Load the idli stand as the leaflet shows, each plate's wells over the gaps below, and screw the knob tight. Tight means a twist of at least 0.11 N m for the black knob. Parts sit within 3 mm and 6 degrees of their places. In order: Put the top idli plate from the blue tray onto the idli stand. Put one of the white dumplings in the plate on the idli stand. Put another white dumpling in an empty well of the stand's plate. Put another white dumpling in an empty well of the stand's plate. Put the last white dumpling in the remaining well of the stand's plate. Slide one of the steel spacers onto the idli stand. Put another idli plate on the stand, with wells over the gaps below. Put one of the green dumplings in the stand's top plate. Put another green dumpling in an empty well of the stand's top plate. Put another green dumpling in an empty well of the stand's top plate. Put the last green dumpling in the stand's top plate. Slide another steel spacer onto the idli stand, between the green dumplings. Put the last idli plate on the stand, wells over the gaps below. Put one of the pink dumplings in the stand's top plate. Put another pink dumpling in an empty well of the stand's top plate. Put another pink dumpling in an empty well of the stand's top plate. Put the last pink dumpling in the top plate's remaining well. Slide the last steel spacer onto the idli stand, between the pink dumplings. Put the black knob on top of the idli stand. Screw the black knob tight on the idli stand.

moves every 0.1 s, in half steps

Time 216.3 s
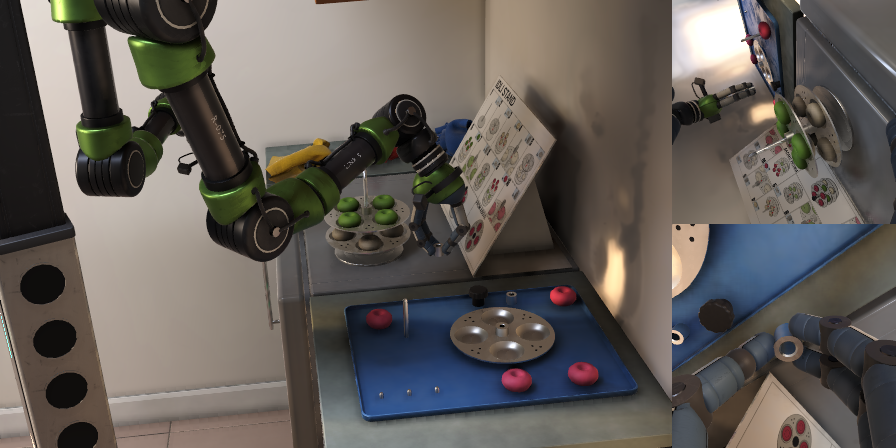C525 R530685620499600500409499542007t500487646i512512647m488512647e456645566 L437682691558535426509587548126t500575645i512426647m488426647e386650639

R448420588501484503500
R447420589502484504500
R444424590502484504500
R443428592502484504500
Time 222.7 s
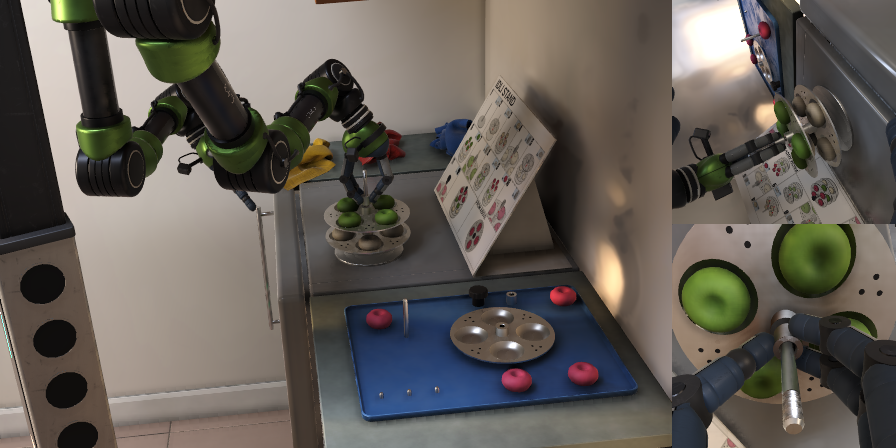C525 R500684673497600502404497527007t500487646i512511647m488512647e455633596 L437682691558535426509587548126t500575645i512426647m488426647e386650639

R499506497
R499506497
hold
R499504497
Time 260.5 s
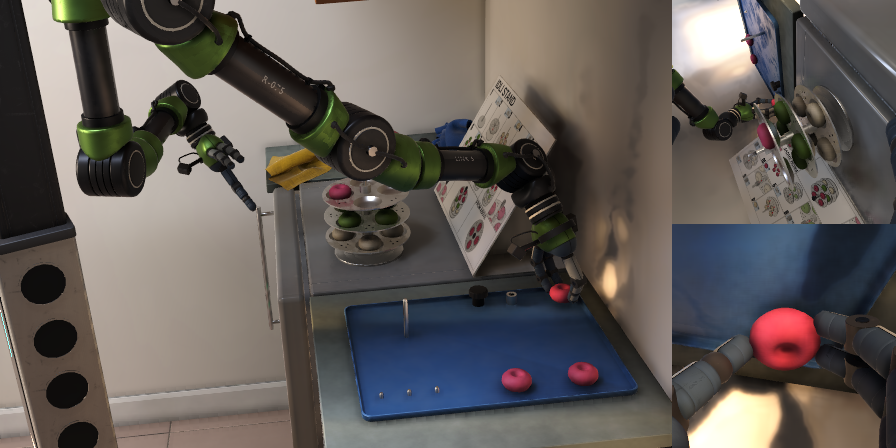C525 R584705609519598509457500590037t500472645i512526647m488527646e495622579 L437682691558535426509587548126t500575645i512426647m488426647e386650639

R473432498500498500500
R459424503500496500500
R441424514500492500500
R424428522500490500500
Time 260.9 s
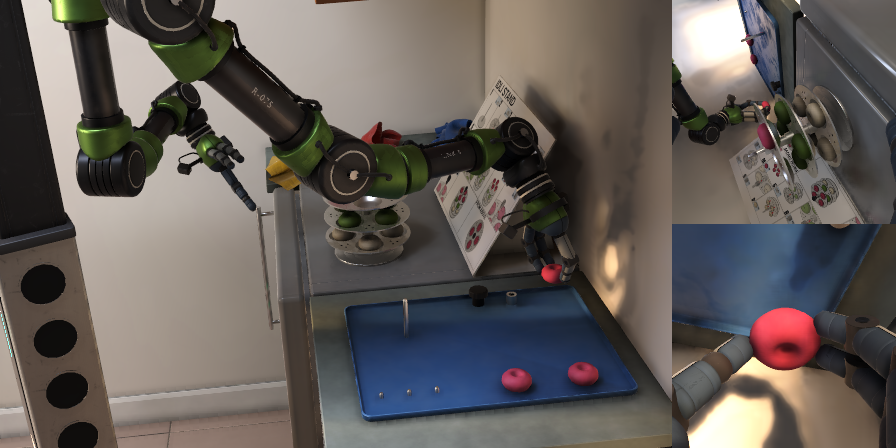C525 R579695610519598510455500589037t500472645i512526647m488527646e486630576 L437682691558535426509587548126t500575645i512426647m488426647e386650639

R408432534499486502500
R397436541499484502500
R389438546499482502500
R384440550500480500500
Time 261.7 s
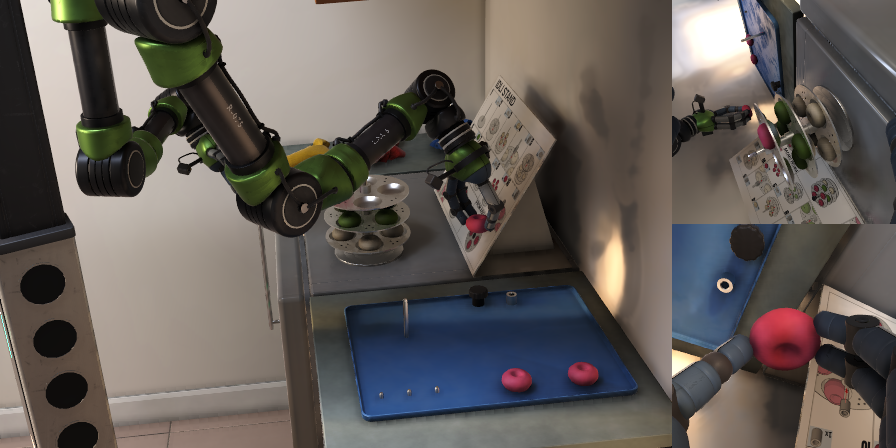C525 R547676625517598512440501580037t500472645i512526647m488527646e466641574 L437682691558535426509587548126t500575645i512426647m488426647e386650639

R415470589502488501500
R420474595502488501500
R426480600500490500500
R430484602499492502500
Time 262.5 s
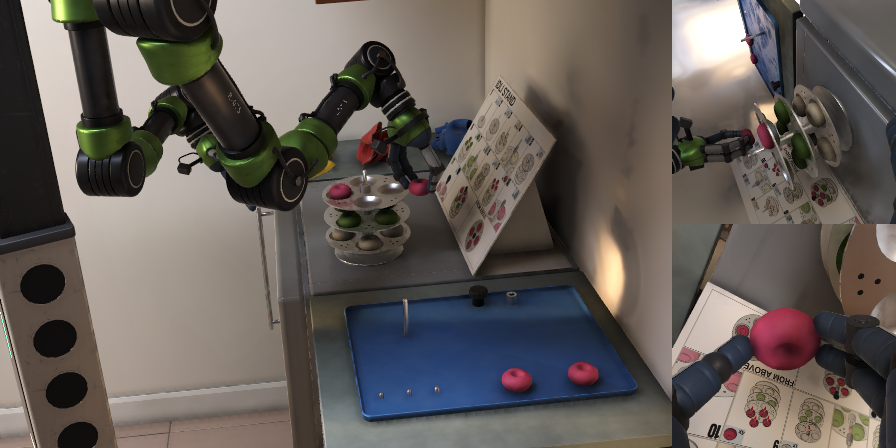C525 R524670655516598513432501574037t500472645i512526647m488527646e461636588 L437682691558535426509587548126t500575645i512426647m488426647e386650639

R453496572502500501500
R455498568500504500500
R456500562
R459500557500506500500
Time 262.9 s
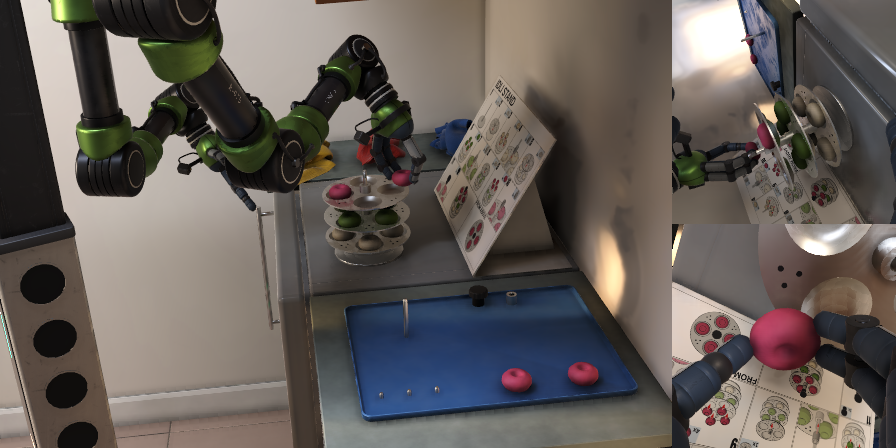C525 R517670667516598513433501575037t500472645i512526647m488527646e460632596 L437682691558535426509587548126t500575645i512426647m488426647e386650639

R466506545
R473514533502504501500
R483522518
R490524508
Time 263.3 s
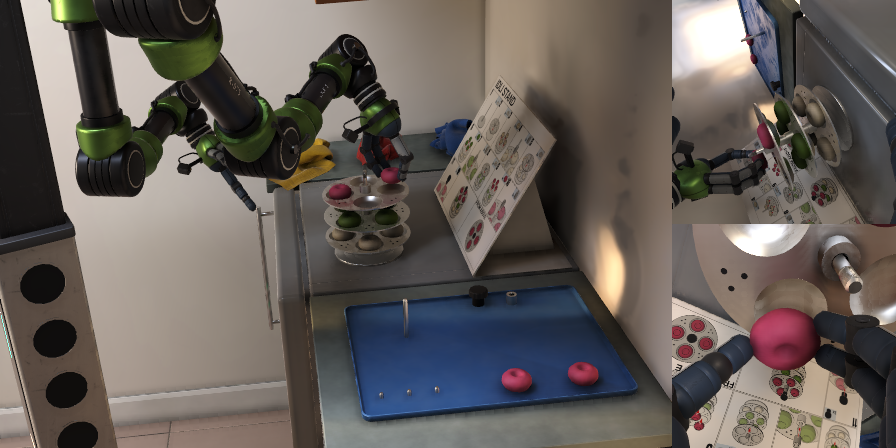C525 R513672673516598513435501576037t500472645i512526647m488527646e459629600 L437682691558535426509587548126t500575645i512426647m488426647e386650639

hold
R498508499
hold
hold
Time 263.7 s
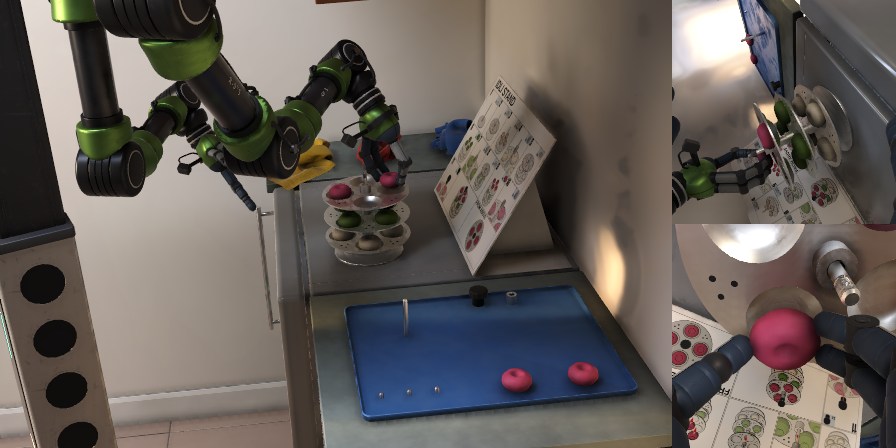C525 R512674674516598513435500576037t500472645i512526647m488527646e459629600 L437682691558535426509587548126t500575645i512426647m488426647e386650639

hold
hold
hold
hold
R502498497
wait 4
R498500496
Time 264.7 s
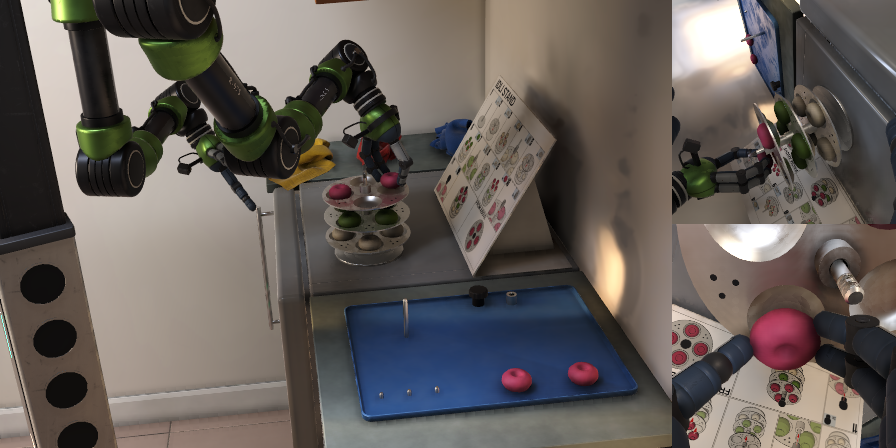C525 R512674674516598513435500576037t500472645i512526647m488527646e459629600 L437682691558535426509587548126t500575645i512426647m488426647e386650639

R496506495
R495510497
R495512497
R497512498
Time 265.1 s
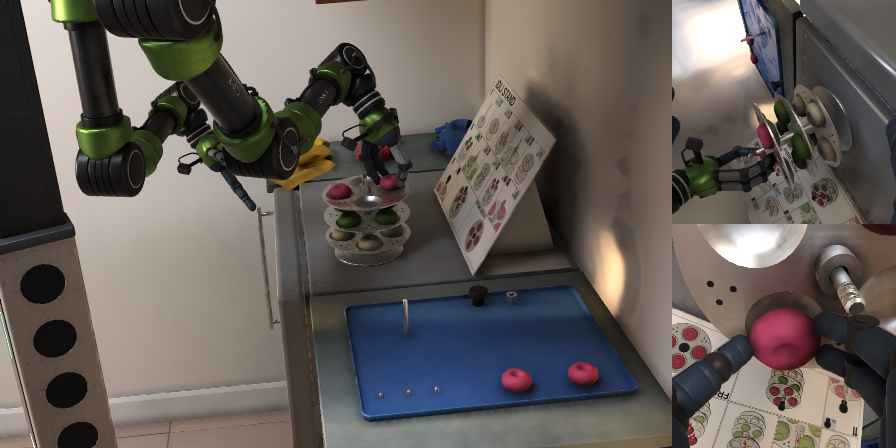C525 R512676674516598513435500576037t500472645i512526647m488527646e459629600 L437682691558535426509587548126t500575645i512426647m488426647e386650639

R498510496
R498506496
hold
hold
hold
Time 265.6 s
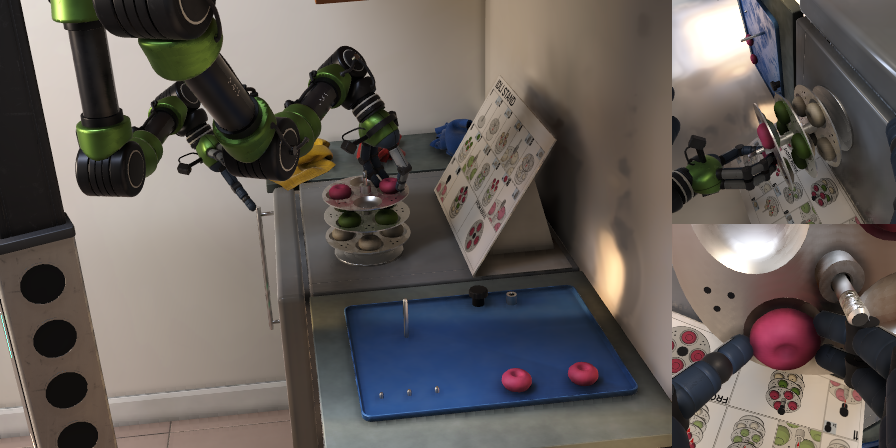C525 R512677674516598513435500576037t500472645i512526647m488527646e459629600 L437682691558535426509587548126t500575645i512426647m488426647e386650639

Rt500503500
Rt500501500i500499500m500499500
Rt500499500i500501500m500501500
Rt500498500i500502500m500502500
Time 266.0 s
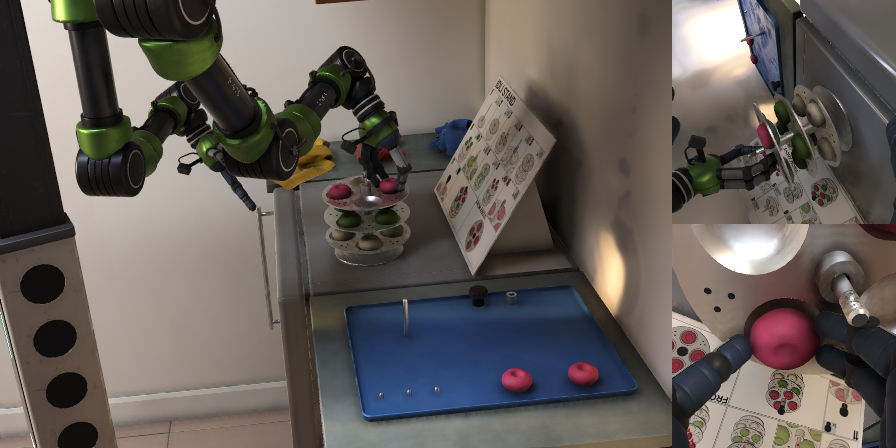C525 R512677674516598513435500576039t500471645i512527647m488528647e459629600 L437682691558535426509587548126t500575645i512426647m488426647e386650639

Rt500497500i500504500m500504500
Rt500494500i500507500m500506500
hold
hold
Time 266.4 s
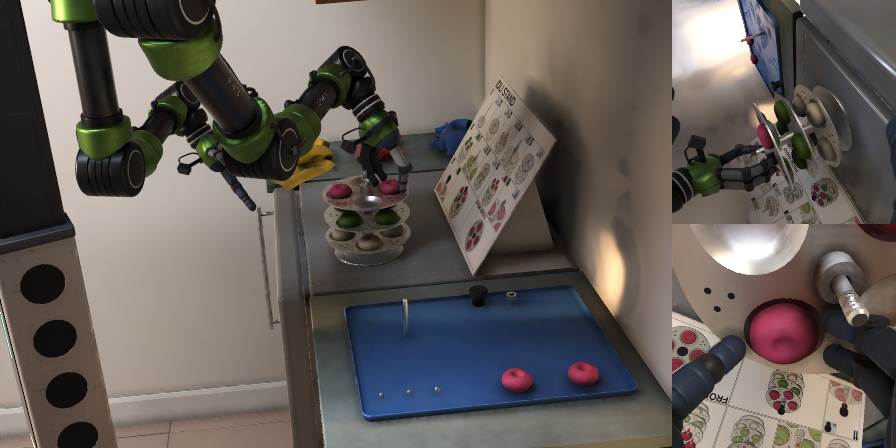C525 R512677674516598513435500576050t500466645i512533647m488533646e459629600 L437682691558535426509587548126t500575645i512426647m488426647e386650639

Rt500498500
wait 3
R499490497
R499480497
R503468495
R506462490
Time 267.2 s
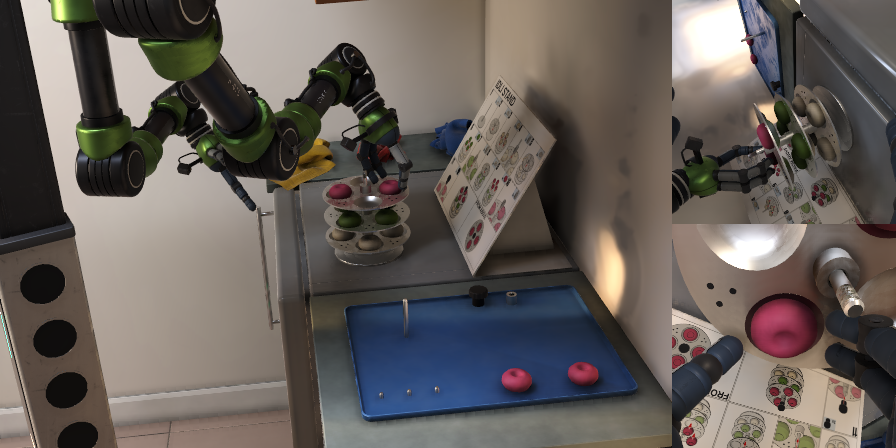C525 R512675674516598513435500576051t500465645i512534647m488533646e459629600 L437682691558535426509587548126t500575645i512426647m488426647e386650639

R515462479500498500500
R523468465500496500500t500499500i500501500m500501500
R533476448499494502500
R541486436499492502500
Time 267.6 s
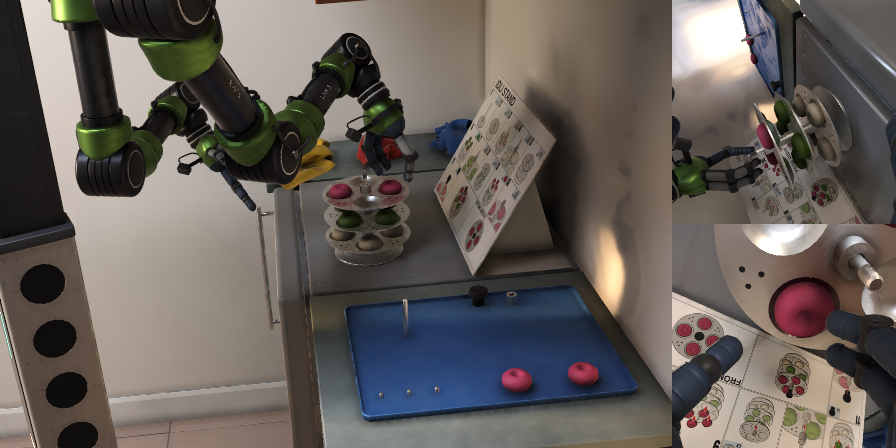C525 R515670669515598513434500575052t500465645i512534647m488534646e460631597 L437682691558535426509587548126t500575645i512426647m488426647e386650639

R545492424499490502500
R547498416497490501500i500501500m500501500
R549498413497490501500
R550498411497490501500
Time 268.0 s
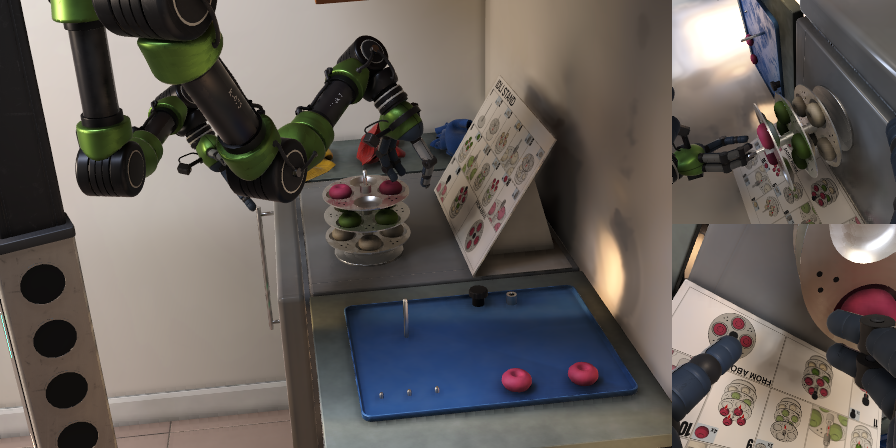C525 R522669658514598513430500571053t500465645i512535647m488534646e461635589 L437682691558535426509587548126t500575645i512426647m488426647e386650639

R555502404496490502500
R559506398496488502500
R561510390495488504500
R561512385495486504500
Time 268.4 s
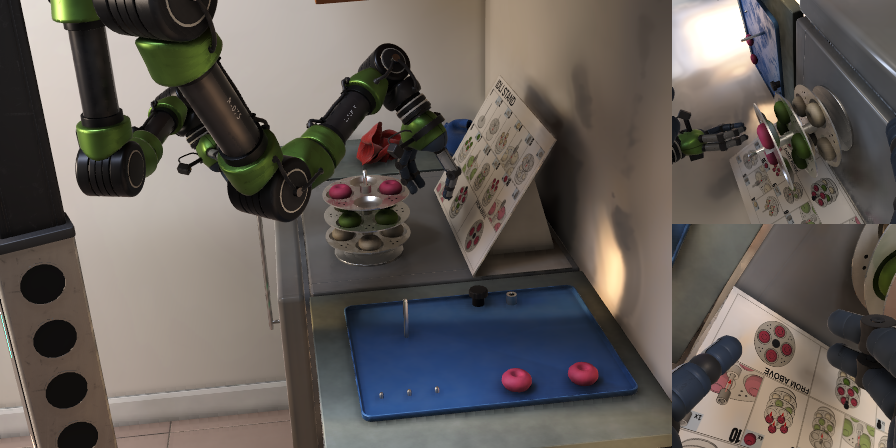C525 R531670643511599512426500567053t500465645i512535647m488535646e463639581 L437682691558535426509587548126t500575645i512426647m488426647e386650639

R562514384493486503500
R563516382493486503500
R563518382493488503500
R563516382493488503500
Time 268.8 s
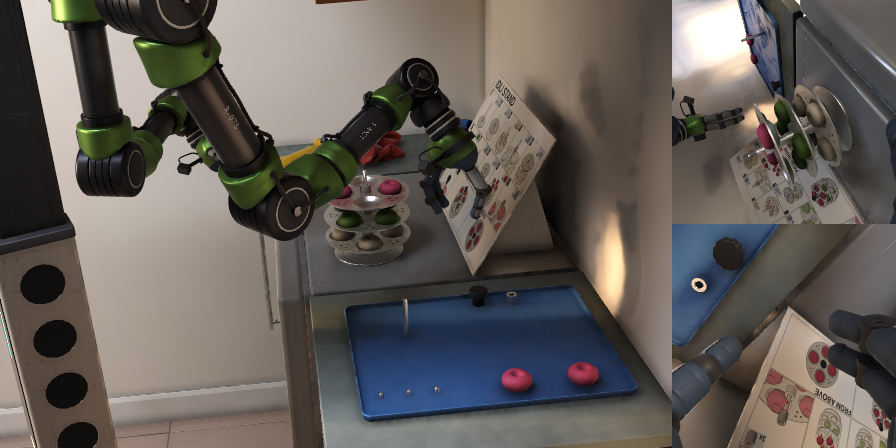C525 R541672625508599510421500561053t500465645i512535647m488535646e464642572 L437682691558535426509587548126t500575645i512426647m488426647e386650639

R561518382493488503500
R561518382493488503500
R562520381495488504500
R561522378496488502500t500499500m500501500
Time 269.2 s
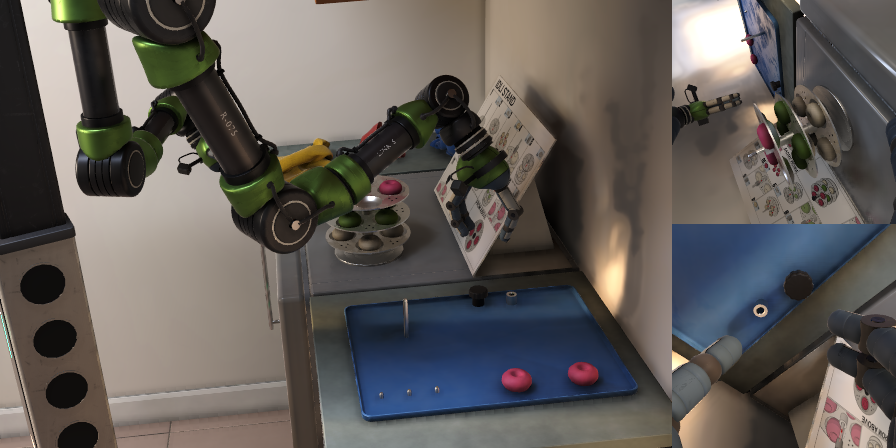C525 R551676607505600507417500556053t500465645i512535647m488535646e465643565 L437682691558535426509587548126t500575645i512426647m488426647e386650639

R562522376495488501500
R560520375495488501500
R559518374495488501500
R558518376495488501500
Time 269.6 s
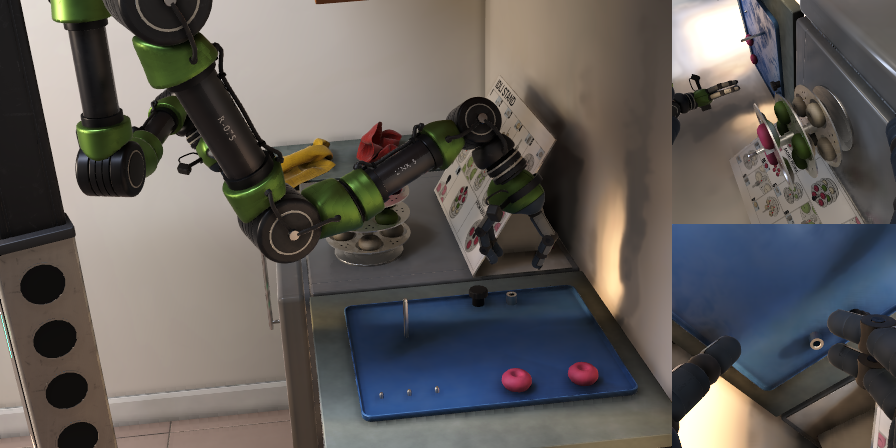C525 R561679588502600505413500550054t500464645i512535647m488535646e467644559 L437682691558535426509587548126t500575645i512426647m488426647e386650639

R557520378496488500500
R557522380496488500500t500499500i500501500
R556524382496488500500
R554526386495488501500
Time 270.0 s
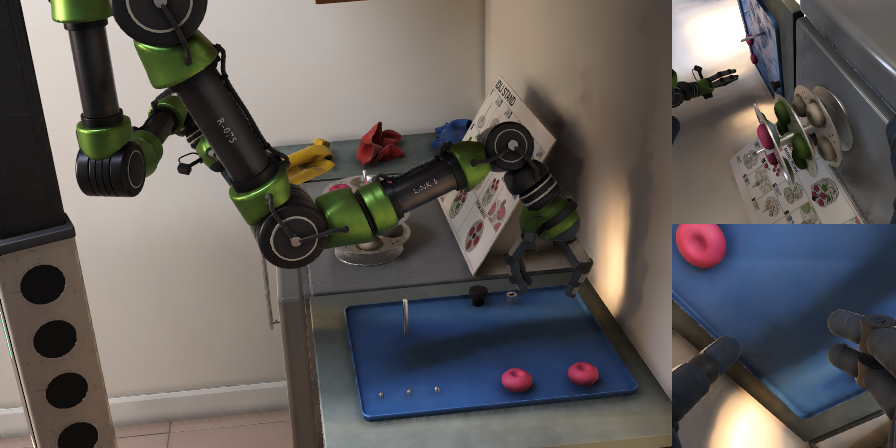C525 R570683569501600503410500544055t500463645i512535647m488535646e471643554 L437682691558535426509587548126t500575645i512426647m488426647e386650639

R548530396496490502500
R543534409497492501500
R534540427497494501500
R525548447
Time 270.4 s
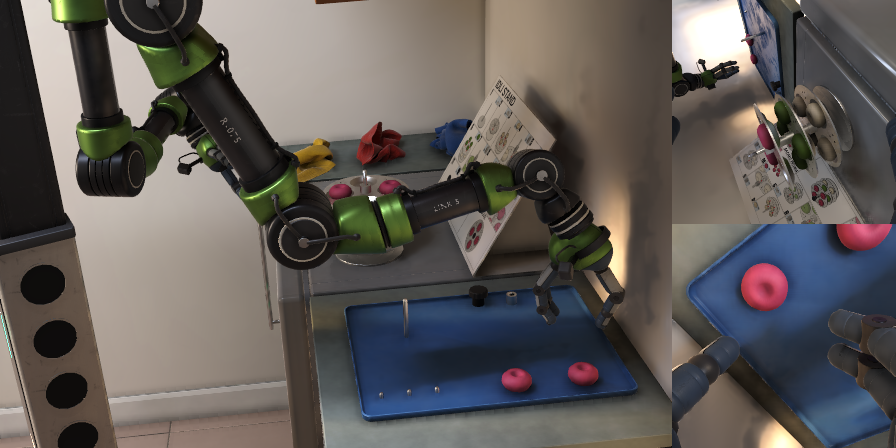C525 R577688554500600501408499540055t500463645i512536647m488535646e476641550 L437682691558535426509587548126t500575645i512426647m488426647e386650639

R514554469498496499500
R505560487
R500560496
R498556499
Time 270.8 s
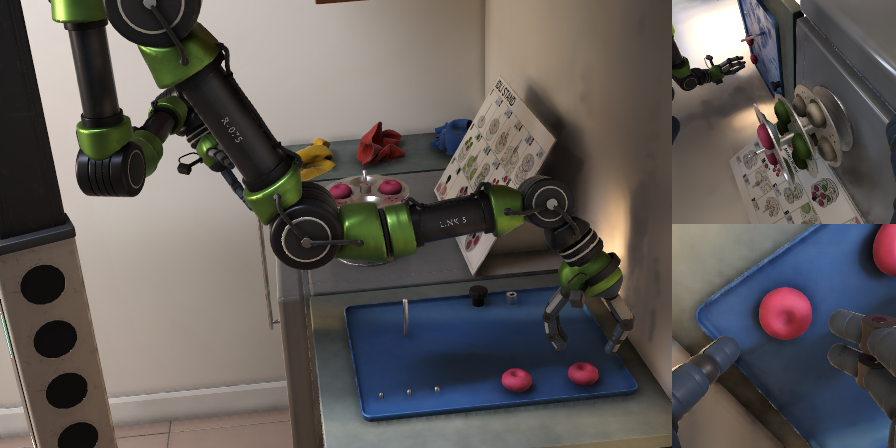C525 R580697550500600500408500538055t500463645i512536647m488535646e477641549 L437682691558535426509587548126t500575645i512426647m488426647e386650639

R498552499
R498548499
R497542501
R496534500
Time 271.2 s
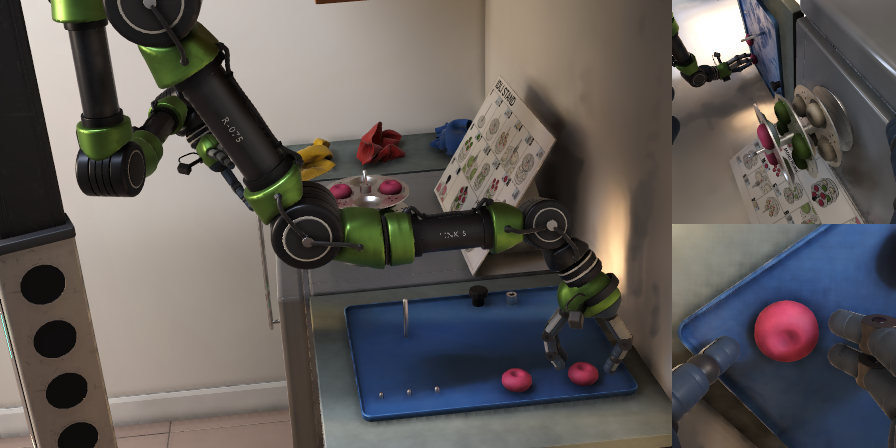C525 R580705550500600500408500538055t500463645i512536647m488535646e478640549 L437682691558535426509587548126t500575645i512426647m488426647e386650639

hold
R498510499
hold
hold
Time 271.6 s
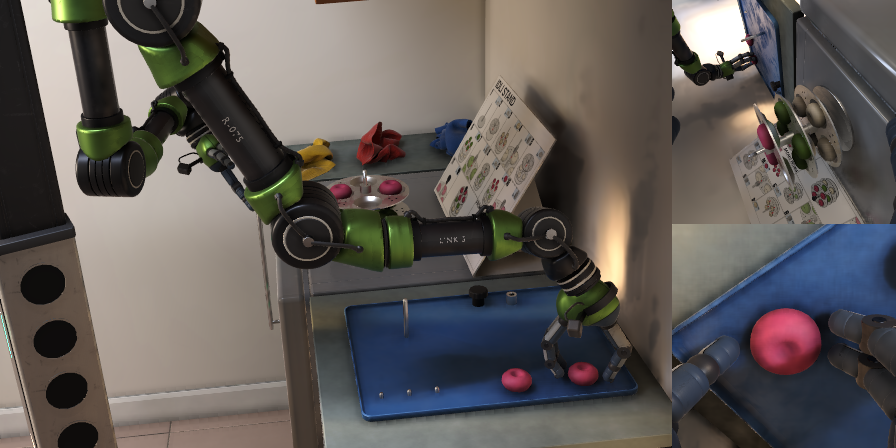C525 R580708550500600500408500538055t500463645i512536647m488535646e478640549 L437682691558535426509587548126t500575645i512426647m488426647e386650639

hold
hold
hold
R497498501
R496498502
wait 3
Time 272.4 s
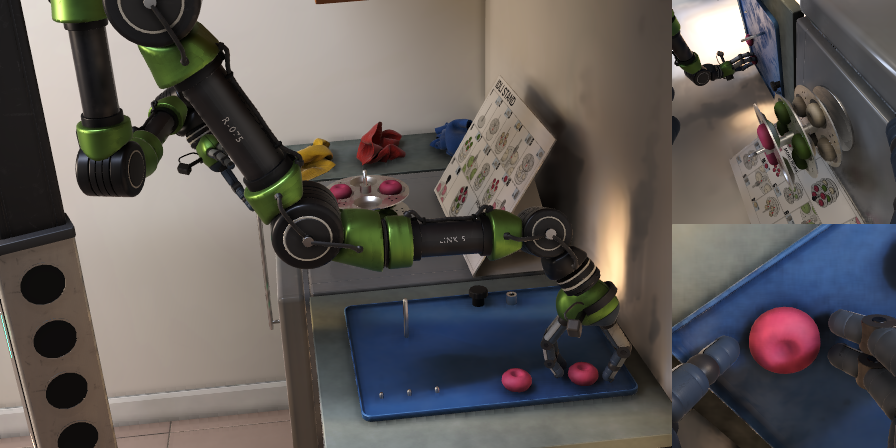C525 R579708550500600500408500538055t500463645i512536647m488535646e478640549 L437682691558535426509587548126t500575645i512426647m488426647e386650639

Rt500504500i500496500m500496500
Rt500505500i500495500m500495500
R497496501
Rt500505500i500495500m500495500
Rt500505500i500495500m500495500
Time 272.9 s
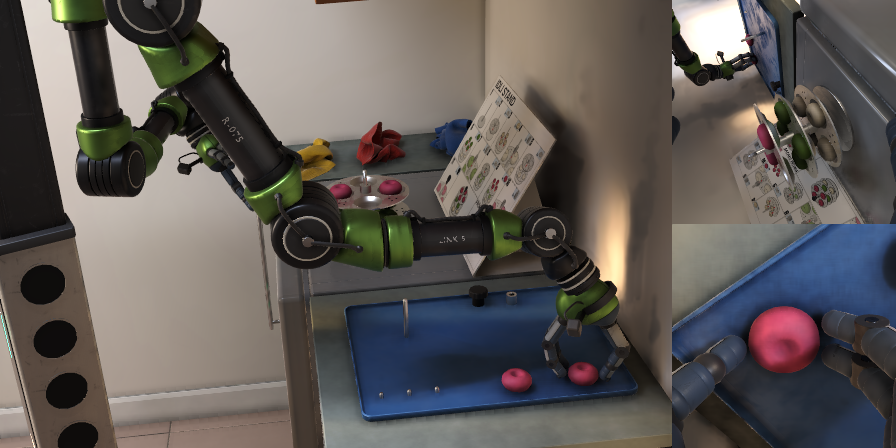C525 R579708551500600500408500538046t500468645i512531647m488531646e477641549 L437682691558535426509587548126t500575645i512426647m488426647e386650639

Ri500495500m500495500
Rt500504500i500495500m500495500
Rt500505500i500495500m500495500
Rt500499500i500500499m500495500
Rt500502499i500498499m500499499
R500498500t500504499i500497499m500498499
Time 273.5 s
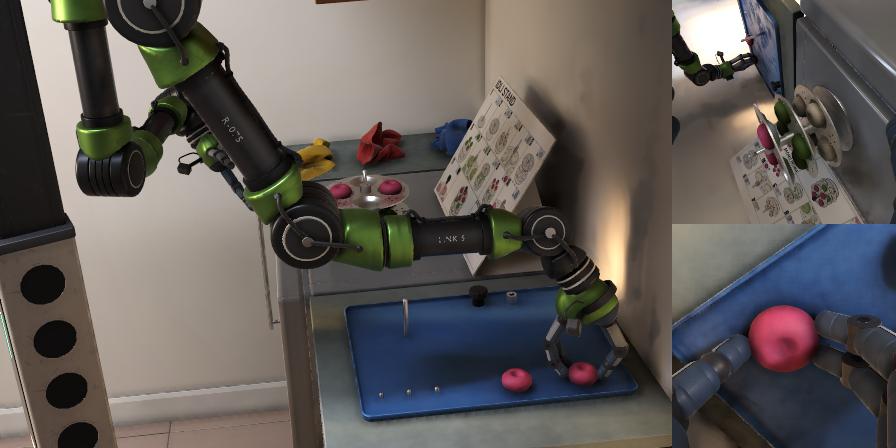C525 R579708551500600500408500538038t500470646i512527646m488525647e477641549 L437682691558535426509587548126t500575645i512426647m488426647e386650639

R500492500m500500499
R500480500t500504500m500499500
R500462500m500498500
R499448502
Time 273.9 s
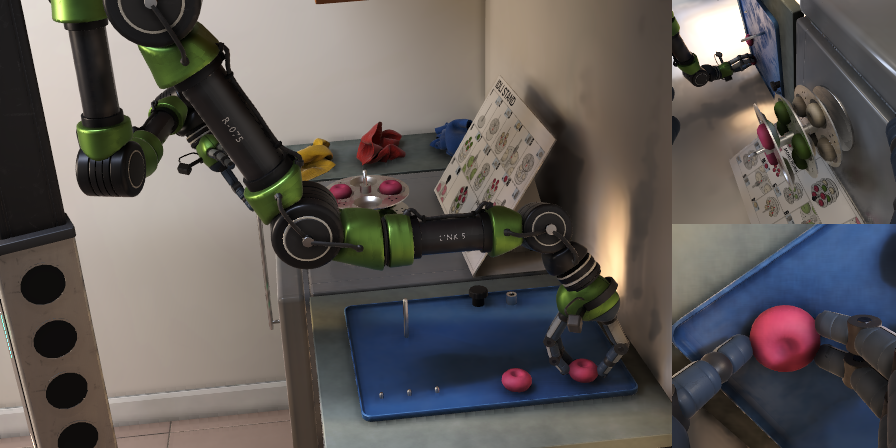C525 R580705551500600500408500538038t500472646i512527647m488526646e477641549 L437682691558535426509587548126t500575645i512426647m488426647e386650639

R491436511
R486432524
R475434546500498500500
R467438564
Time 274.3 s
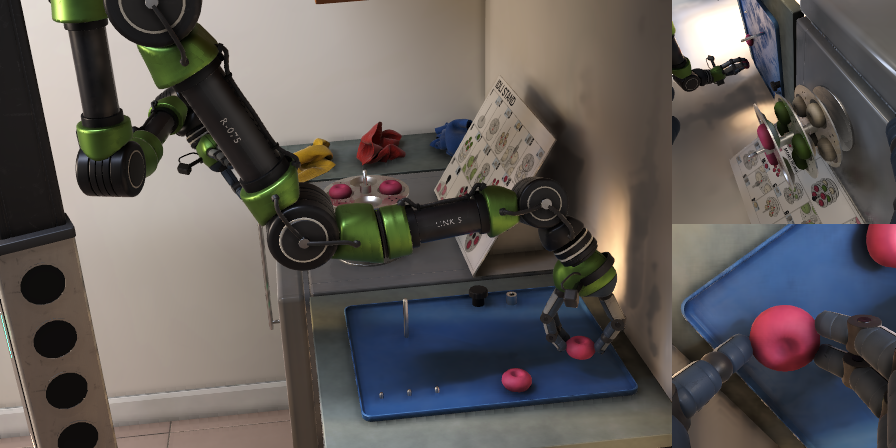C525 R578696554500600500407500538038t500472646i512527647m488526647e475641550 L437682691558535426509587548126t500575645i512426647m488426647e386650639

R455446583500496500500
R445454596500496500500
R440456609500494500500
R439458615499494502500t500503499
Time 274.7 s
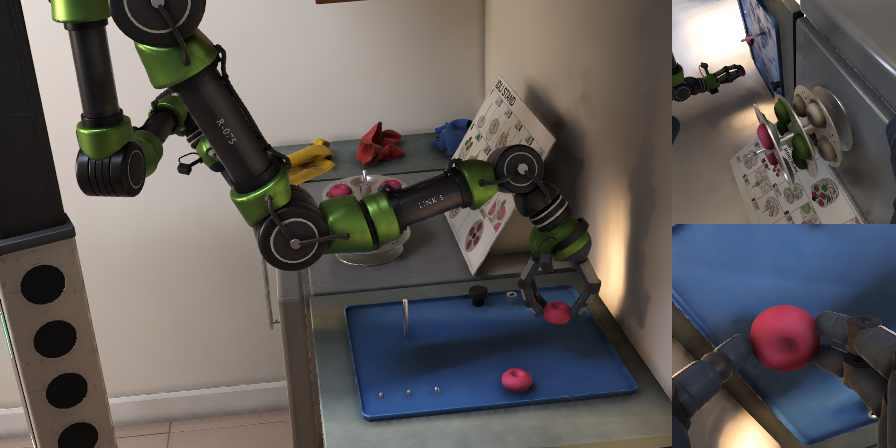C525 R571688568501600500407501536038t500472646i512527647m488526647e470643554 L437682691558535426509587548126t500575645i512426647m488426647e386650639

R438460616501494503500
R438460616501494503500
R438460616
R438458616500494500500
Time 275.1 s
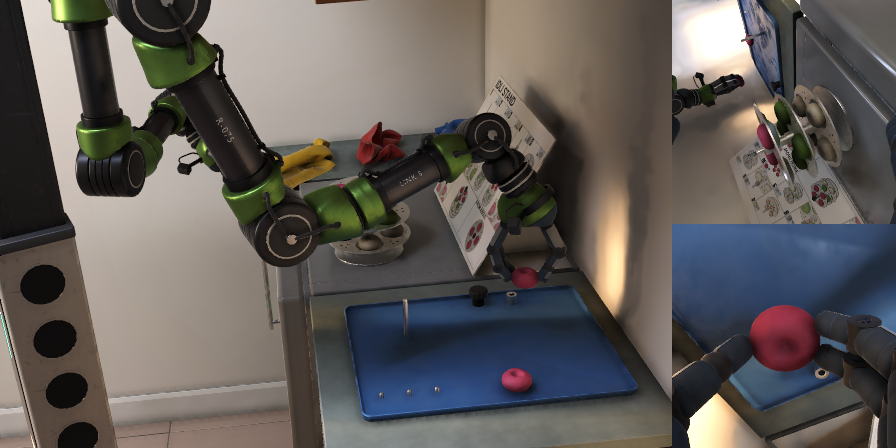C525 R561682586500600500406500533037t500472645i512527647m488526647e467644558 L437682691558535426509587548126t500575645i512426647m488426647e386650639

R436458615
R437458614500494500500
R439460615502494501500
R439464618502494501500
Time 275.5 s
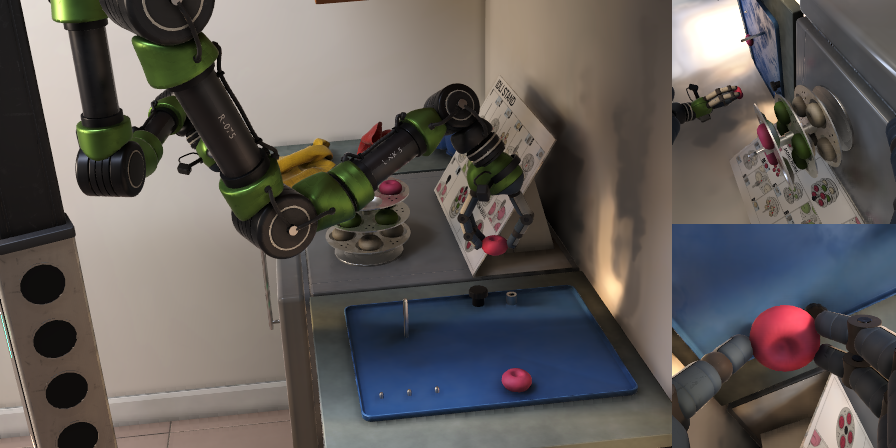C525 R552676604501600499405501530037t500472645i512527647m488526647e465644564 L437682691558535426509587548126t500575645i512426647m488426647e386650639

R438468619502494501500
R436472620502494501500
R434476619500492500500
R433478616500492500500
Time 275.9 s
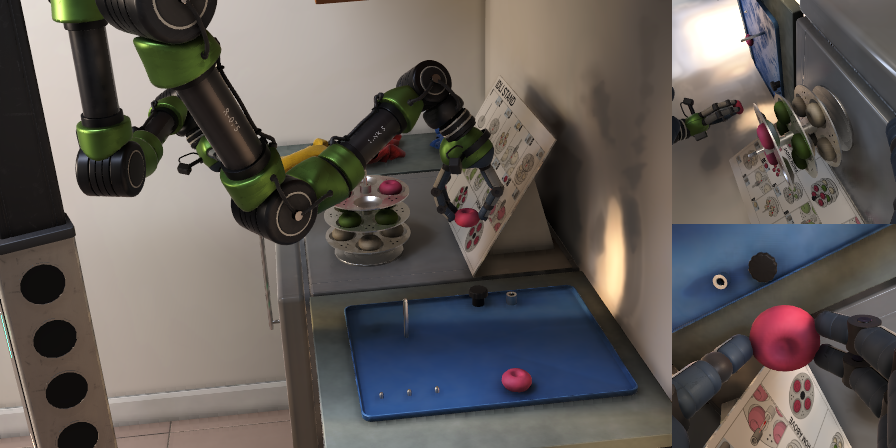C525 R542671623501600500404501527037t500472645i512527647m488526647e465642571 L437682691558535426509587548126t500575645i512426647m488426647e386650639

R432480613500492500500
R431478612502492501500
R433478612502492501500
R435476613502492501500
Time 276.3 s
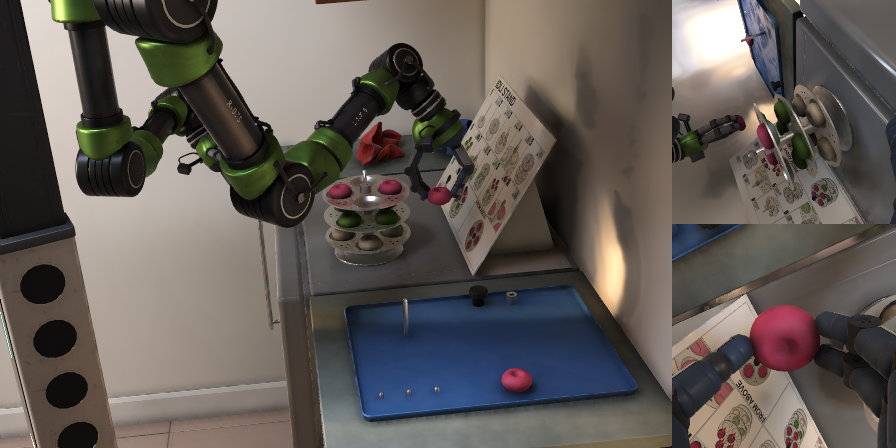C525 R532668641501600500403501523037t500472645i512527647m488526647e464639580 L437682691558535426509587548126t500575645i512426647m488426647e386650639

R435478613
R436480615500492500500
R432480613500492500500
R431480612502492501500
